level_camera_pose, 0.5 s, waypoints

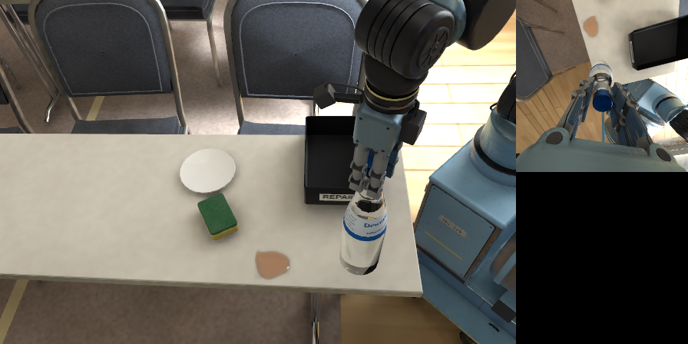R 131 551 408, 0 100 0, 54 0 84, 36. Camera 872, -7 79 61, 100 8 0
R533638352500600500554500584036

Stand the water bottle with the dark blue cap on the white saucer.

R492628378500600500522500598026
